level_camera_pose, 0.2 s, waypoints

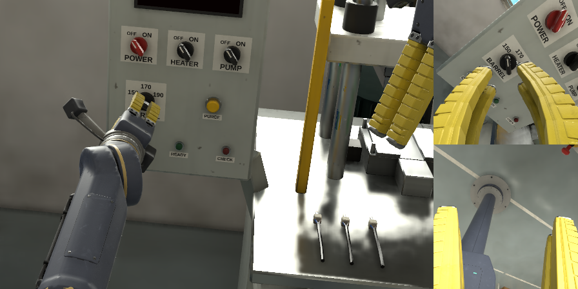R 263 284 719, 0 100 0, 90 0 44, 110. L -98 453 1134, 5 0 100, 50 -87 -3, 32. Camera 1571, 3 40 92, 100 -8 0
R566571430500600500590500544110 L475613533505500600550413497032

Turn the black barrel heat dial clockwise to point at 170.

L476613537506499600550413497030
